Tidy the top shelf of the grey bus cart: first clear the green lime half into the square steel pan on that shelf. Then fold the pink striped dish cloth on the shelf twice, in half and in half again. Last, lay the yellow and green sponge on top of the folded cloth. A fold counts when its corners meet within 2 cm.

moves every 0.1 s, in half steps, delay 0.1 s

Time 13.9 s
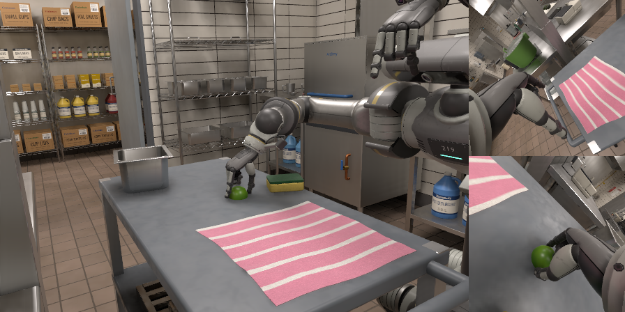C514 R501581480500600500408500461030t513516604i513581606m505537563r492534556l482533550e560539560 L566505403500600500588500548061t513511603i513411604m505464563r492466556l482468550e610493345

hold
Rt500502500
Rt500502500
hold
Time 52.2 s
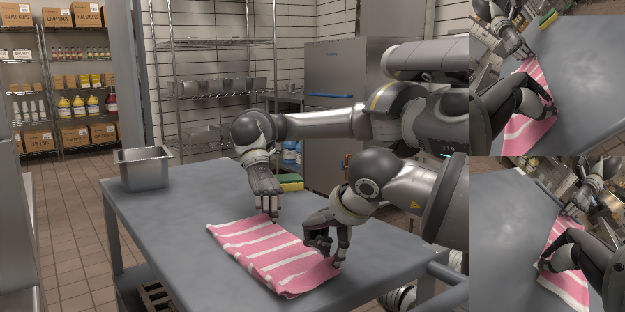C514 R517582436500600500536500407000t512530606i513546606m505537562r492534555l482532550e531549530 L537582390500600500546500411003t513473604i514452606m505463562r492466556l483467550e611554330

R500506494t501508498i501493498 L497504505t500495500i501505500
Rt502515495i502489496m500500498r500500498l500501498 L497504503t500495500i501505499
Rt503521493i503485493m500500497l501500498 Lt500494500i501505499
R500506500t503521493i503484493r500500497l501500498 Li501506498
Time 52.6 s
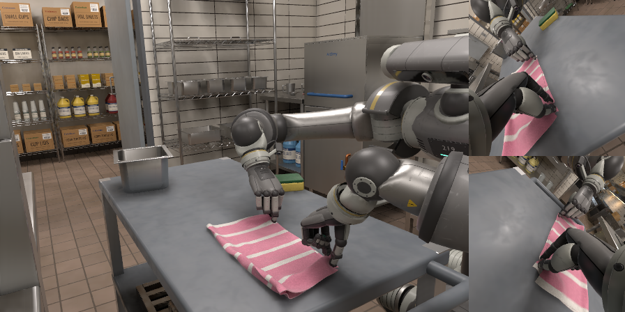C514 R518582435500600500536500407000t512530606i514542605m505537561r492534554l482533549e531549529 L537582391500600500546500411000t513471605i514456606m505463562r492466556l483467550e611554330

Rm500500497l501500498 Lt501492497i501508497r500500499l500500499
Rr500500498 Lt501485495i502514495m500500497r500500498l500500498
R500504500m500500497r500500498l500500498 L500504500t502480492i503518492r500500497
R500496500r500500498l500500498 L500494500l500500498
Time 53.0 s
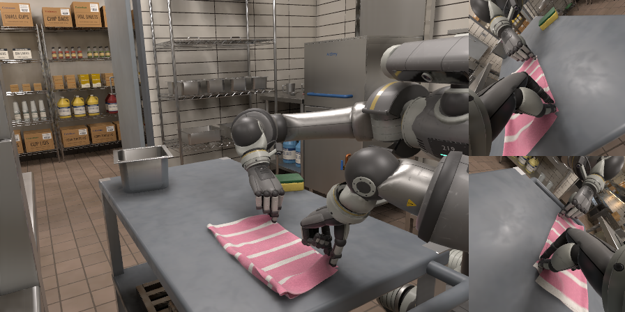C514 R518582435500600500536500407000t512531606i514542605m505537558r492534552l483533547e531549529 L537582391500600500546500411000t513470605i515458605m505463561r492466554l482467549e610554330

R500484500m500500497r500500498 L500484500t502480493m500500497r500500498l501500498
R500468500r500500498l500500498 L500468500r500500498
R500458500m500500498r500500498l500501498 L500458500m500500497r500500498l500500498e496474499
R500460500m500501498r500501498 L500458500m500500497r500500498l500500498
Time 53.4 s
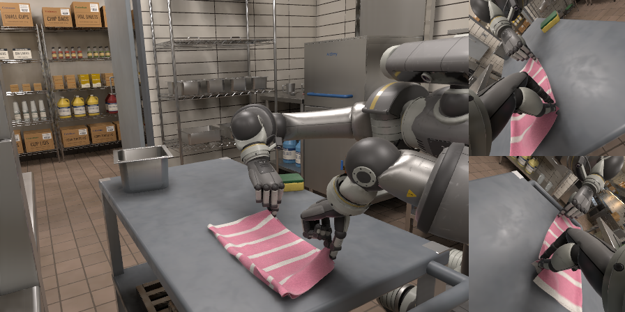C514 R518577435500600500536500407000t512531606i514542605m505537555r492534549l482533545e530548528 L537577391500600500546500411000t512469605i514458605m505463557r492466552l483467547e610552330

R500466500 L500466500r500500498
R500476500l500501499 L498476501m500500498r500500498l500500498
R500486500r500501499 L498484499m500500498r500499498
R500494500 Lm500499498l500499498
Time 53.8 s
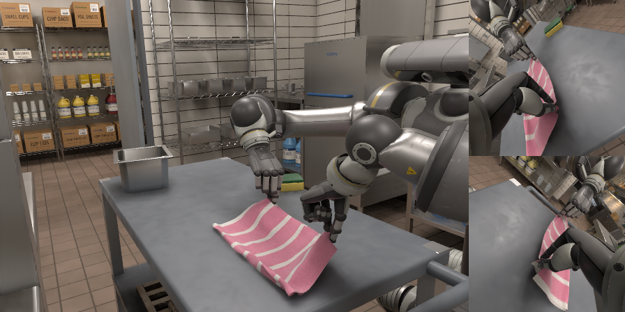C514 R518570435500600500536500407000t512531606i514542605m505538553r492535548l482534543e530545528 L537570391500600500546500411000t512469605i514458605m505463555r492467549l482467545e609548330

hold
Rr499501499 Lr499499499
Ll500499499
R500498500 L502498501
R500484500500498500500 L502484501r500499499
R502466501e497482497 L505464503
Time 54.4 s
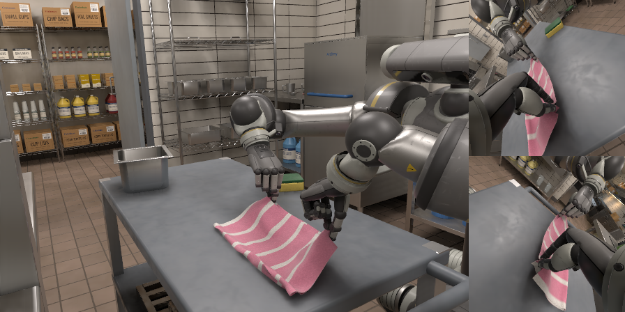C514 R518570435500600500536500407000t512531606i514542605m505538553r491536547l482535543e529545527 L537570391500600500546500411000t512469605i514458605m505462553r491465548l482465543e609547330

R502444501500498500500e494474493 L507444504
R505428503500496500500e493472489 L510428506
R505420503500494500500e491470484 L510418506
R505418503500494500500e493468483 L510414506500498500500
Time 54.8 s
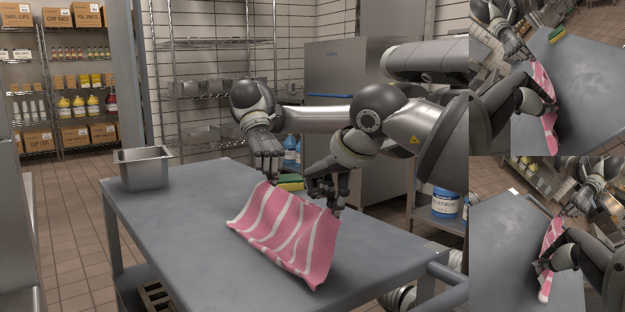C514 R518559435500600500538500408000t512531606i514542605m505538553r491536547l482535543e528541526 L538558391500600500546500411000t512469605i514458605m505462553r492464547l482465543e607542330

R505416503 L510414506
R505416503500496500500 L510416506
R505418503500494500500 L510416506e491450511
R505418503502494499500 L510414506e491444513
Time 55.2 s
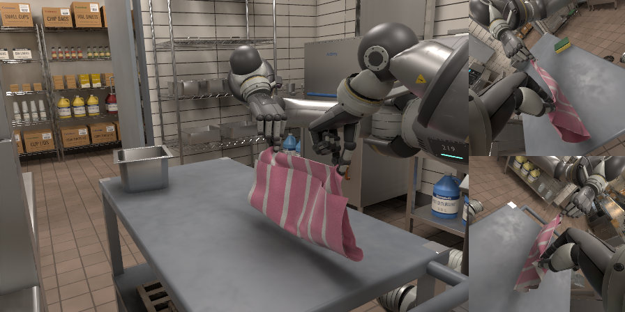C514 R520540436500600500541500409000t512531606i514542605m505538553r491536547l482535543e527534521 L540540393500600500546500411000t512469605i514458605m505462553r492464547l482465543e605532332

R507414502502494499500 L512414505500498500500
R507416502500496500500 L512416507
R505420503500496500500e499456473 L510418506
R503426503500496500500e501456475 L508424506
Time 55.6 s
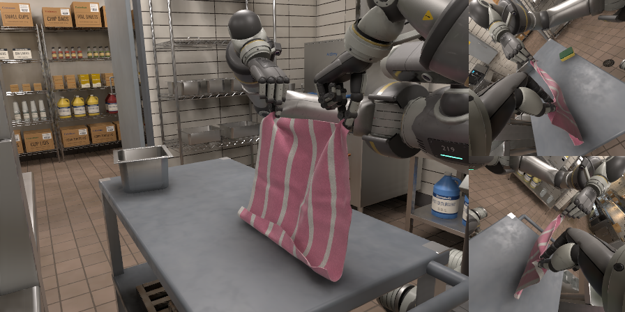C514 R521522436500600500545500411000t512531606i514542605m505538553r491536547l482535543e525526515 L543521394500600500547500412000t512469605i514458605m505462553r492464547l482465543e604521335

R502442501500496500500 L507440504
R502460501 L505458503
R500480500 L501480502
R500494500
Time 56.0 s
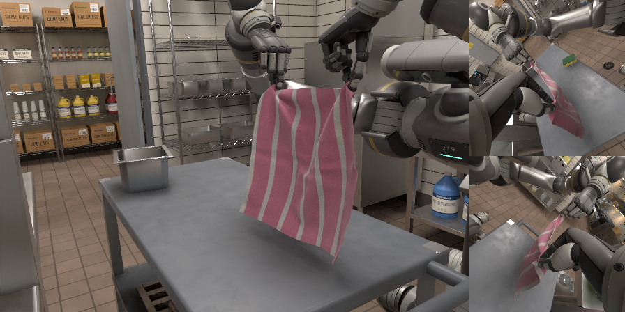C514 R522509437500600500547500412000t512531606i514542605m505538553r491536547l482535543e525518510 L544508395500600500547500412000t512469605i514458605m505462553r492464547l482465543e602513339

hold
hold
R500500500
hold
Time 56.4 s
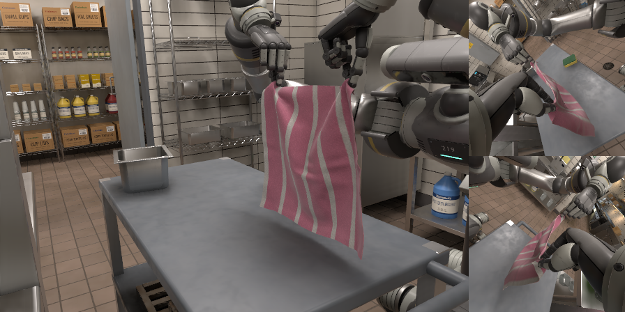C514 R522508437500600500547500412000t512531606i514542605m505538553r491536547l482535543e525518510 L544507395500600500547500412000t512469605i514458605m505462553r492464547l482465543e602513339

hold
hold
hold
hold
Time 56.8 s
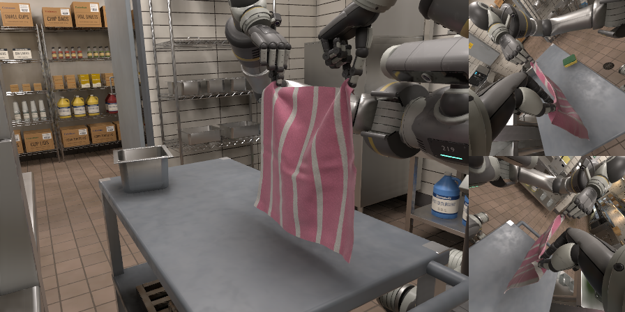C514 R522508437500600500547500412000t512531606i514542605m505538553r491536547l482535543e525518510 L544507395500600500547500412000t512469605i514458605m505462553r492464547l482465543e602513339

hold
hold
hold
hold
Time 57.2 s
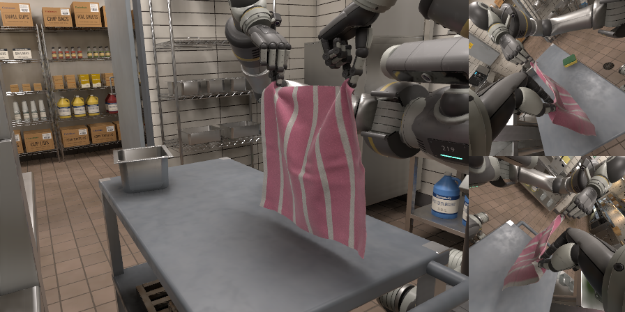C514 R522508437500600500547500412000t512531606i514542605m505538553r491536547l482535543e525518510 L544507395500600500547500412000t512469605i514458605m505462553r492464547l482465543e602513339

hold
hold
hold
hold
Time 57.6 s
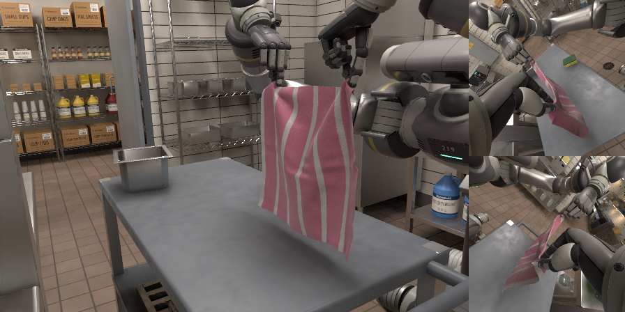C514 R522508437500600500547500412000t512531606i514542605m505538553r491536547l482535543e525518510 L544507395500600500547500412000t512469605i514458605m505462553r492464547l482465543e602513339

hold
hold
hold
hold
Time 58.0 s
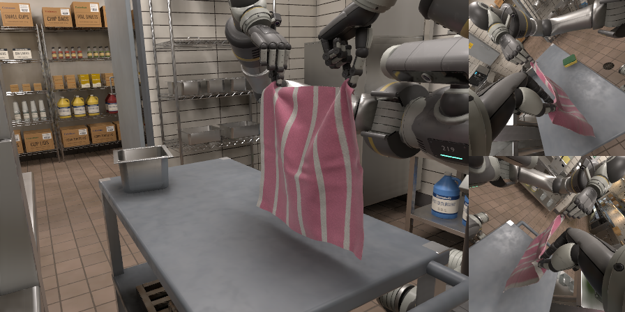C514 R522508437500600500547500412000t512531606i514542605m505538553r491536547l482535543e525518510 L544507395500600500547500412000t512469605i514458605m505462553r492464547l482465543e602513339

hold
hold
hold
hold
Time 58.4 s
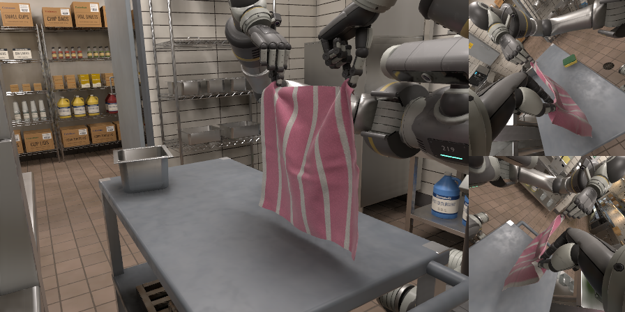C514 R522508437500600500547500412000t512531606i514542605m505538553r491536547l482535543e525518510 L544507395500600500547500412000t512469605i514458605m505462553r492464547l482465543e602513339

hold
hold
hold
hold
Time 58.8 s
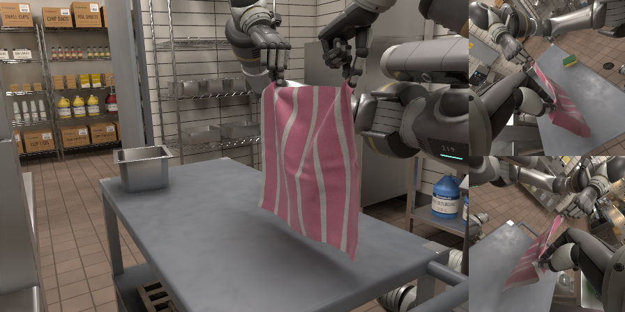C514 R522508437500600500547500412000t512531606i514542605m505538553r491536547l482535543e525518510 L544507395500600500547500412000t512469605i514458605m505462553r492464547l482465543e602513339

hold
hold
hold
hold
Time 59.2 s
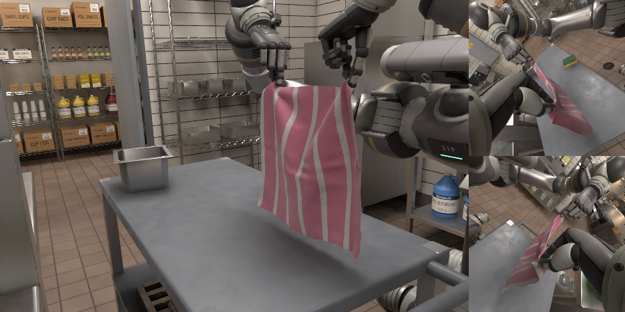C514 R522508437500600500547500412000t512531606i514542605m505538553r491536547l482535543e525518510 L544507395500600500547500412000t512469605i514458605m505462553r492464547l482465543e602513339

hold
hold
hold
hold
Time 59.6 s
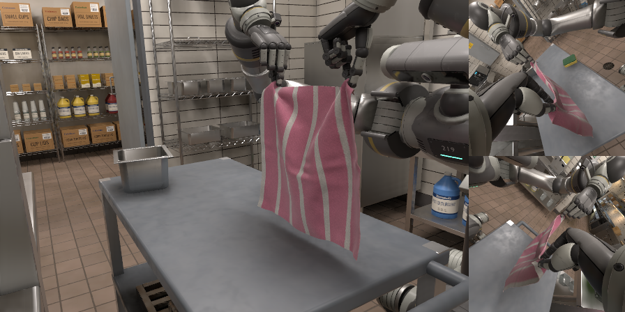C514 R522508437500600500547500412000t512531606i514542605m505538553r491536547l482535543e525518510 L544507395500600500547500412000t512469605i514458605m505462553r492464547l482465543e602513339

hold
hold
hold
hold
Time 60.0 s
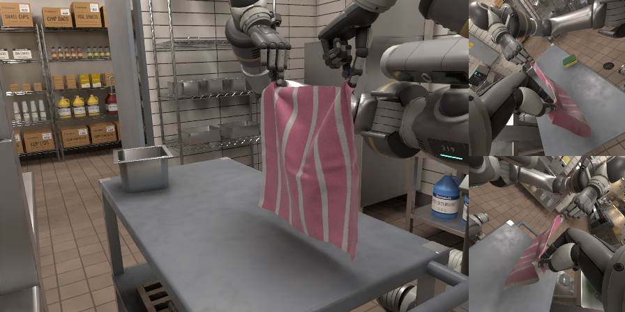C514 R522508437500600500547500412000t512531606i514542605m505538553r491536547l482535543e525518510 L544507395500600500547500412000t512469605i514458605m505462553r492464547l482465543e602513339

hold
hold
hold
hold
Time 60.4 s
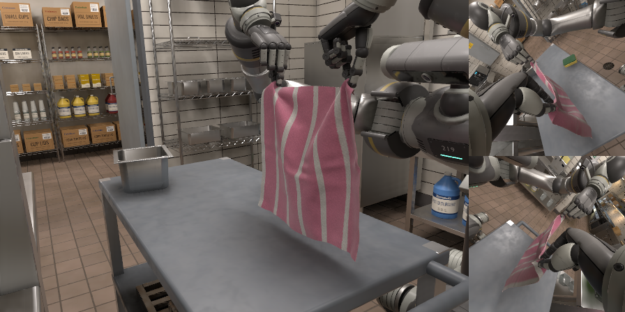C514 R522508437500600500547500412000t512531606i514542605m505538553r491536547l482535543e525518510 L544507395500600500547500412000t512469605i514458605m505462553r492464547l482465543e602513339

hold
hold
hold
hold
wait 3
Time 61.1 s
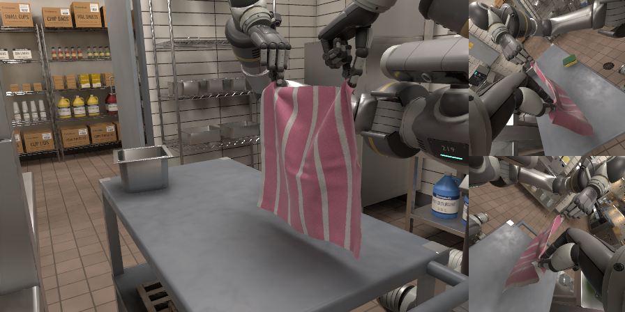C514 R522508437500600500547500412000t512531606i514542605m505538553r491536547l482535543e525518510 L544507395500600500547500412000t512469605i514458605m505462553r492464547l482465543e602513339

R490510494 L490510494
R480522489 L480522489
R468538482 L468538482
R459546478 L461546477
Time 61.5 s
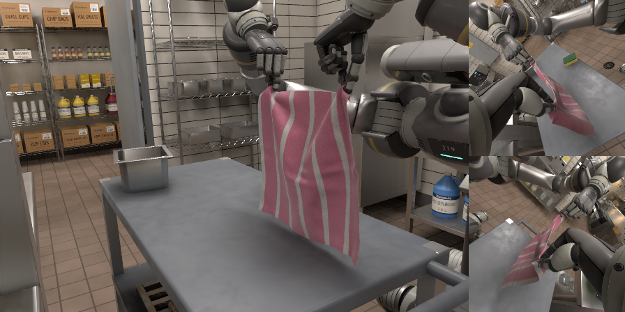C514 R519512435500600500547500412000t512531606i514542605m505538553r491536547l482535543e525519509 L542510393500600500547500412000t512469605i514458605m505462553r492464547l482465543e601514339

R456550477 L456550477e491522498
R454552475e492518486 L454552475
R454552475e494516485 L453552473
R454552475 L456554475
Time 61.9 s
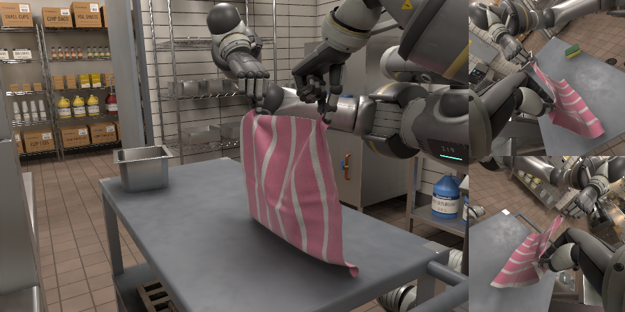C514 R509522430500600500547500412000t512531606i514542605m505538553r491536547l482535543e523524506 L532521388500600500547500412000t512469605i514458605m505462553r492464547l482465543e599520339

R456552475 L456552477
R453554473 L454554475
R453554473 L453554473
R454552475 L456552475
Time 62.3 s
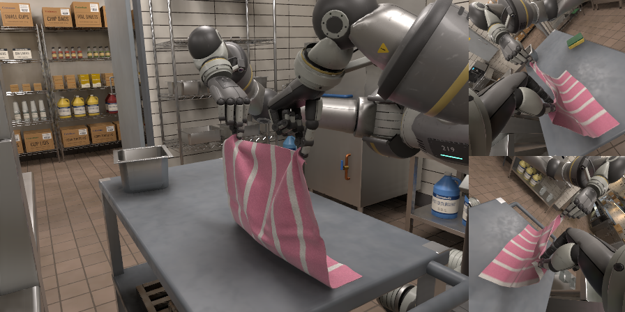C514 R499534425500600500547500412000t512531606i514542605m505538553r491536547l482535543e521528501 L522533383500600500547500412000t512469605i514458605m505462553r492464547l482465543e596526340

R454550475 L456552475
R454550475 L454552475
R456550475e497510468 L454552477
R461546477e497506468 L459548480
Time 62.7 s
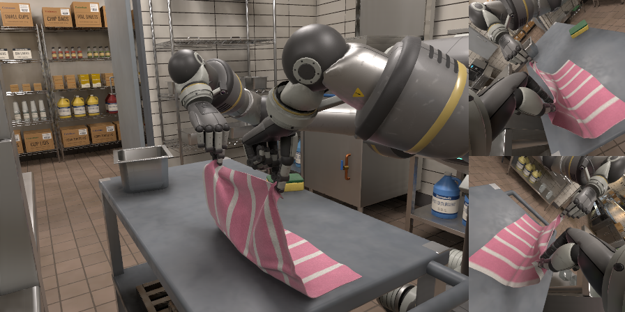C514 R489545419500600500547500412000t512531606i514542605m505538553r491536547l482535543e520532494 L512544377500600500547500412000t512469605i514458605m505462553r492464547l482465543e591531343

R469534484 L470536481
R478526487 L480524487
R488514493 L488512495
L496504499
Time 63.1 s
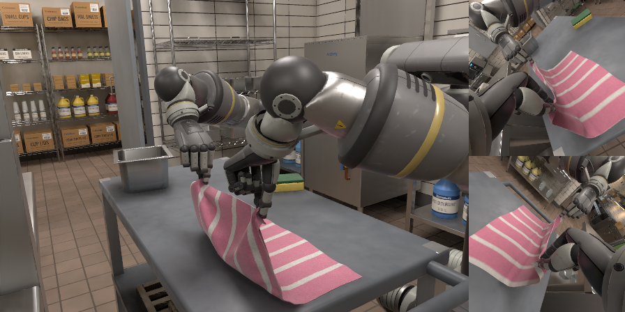C514 R483552416500600500547500412000t512531606i514542605m505538553r491536547l482535543e520534488 L506551374500600500547500412000t512469605i514458605m505462553r492464547l482465543e587534347

hold
hold
hold
hold
R514502505 L514502505
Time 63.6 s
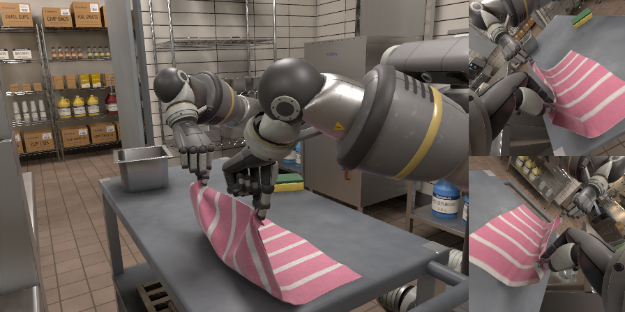C514 R483552416500600500547500412000t512531606i514542605m505538553r491536547l482535543e520534487 L506552374500600500547500412000t512469605i514458605m505462553r492464547l482465543e587534347

R528504511 L528506511e524506473
R540508516 L542510518
R549510520 L551512521
R554516523 L556518522
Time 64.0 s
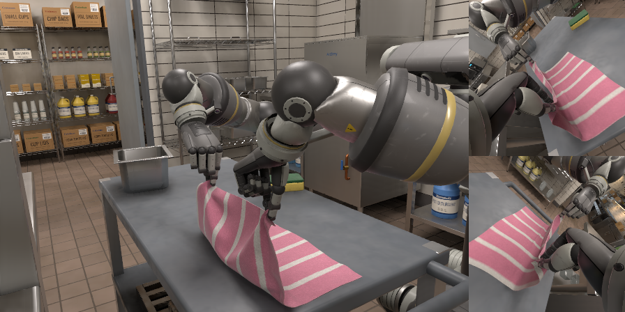C514 R488553418500600500547500412000t512531606i514542605m505538553r491536547l482535543e520536493 L511553376500600500547500412000t512469605i514458605m505462553r492464547l482465543e591535342

R554520525e507516556 L556522524
R550528524e510516553 L554528523
R548534524e512518551 L550536524
R546538525 L546540525
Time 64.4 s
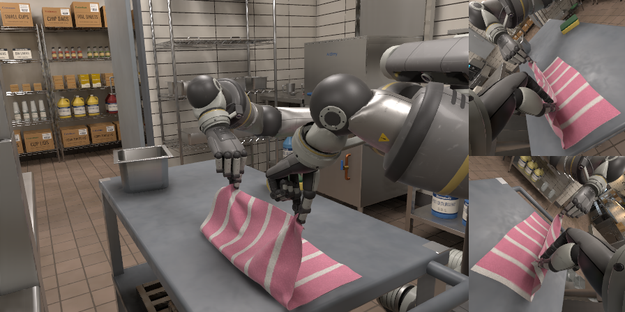C514 R499558423500600500547500412000t512531606i514542605m505538553r491536547l482535543e521540505 L523557381500600500547500412000t512469605i514458605m505462553r492464547l482465543e600540335

R544542523 L542544524
R539544521 L538544519
R534544518 L534542518
R525542516 L527542516e522516490
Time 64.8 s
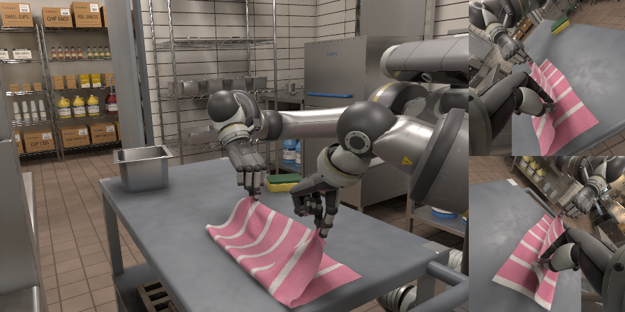C514 R509567428500600500547500412000t512531606i514542605m505538553r491536547l482535543e524545515 L533567386500600500547500412000t512469605i514458605m505462553r492464547l482465543e607546331

R520540511 L522542513
R517534508 L517534508
R512526507 L512526507
R507516504 L507514504
